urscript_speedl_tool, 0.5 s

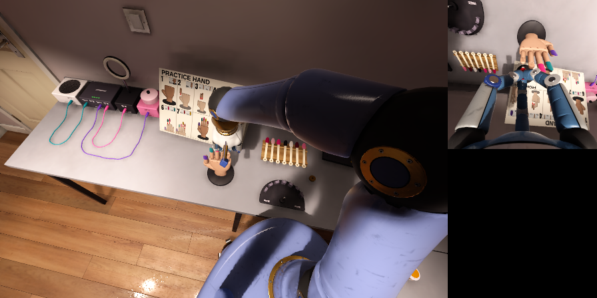R 15 567 348, 5 98 17, -81 -7 58, 0, tips 0 -6 146, 7 5 145, -7 3 147. Base. Head 33 59. Camera 825, 0 86 51, 100 0 0

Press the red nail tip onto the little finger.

speedl(in_tool([0.005, -0.001, 0.067, 0.00, 0.00, 0.00]), a=5)
rq_move(255)
set_thumb([0.000, 0.000, 0.000])
set_index([0.000, 0.000, 0.000])
set_middle([0.000, 0.000, 0.000])
set_base([0.000, 0.000, 0.000])
set_head([0.00, 0.00])
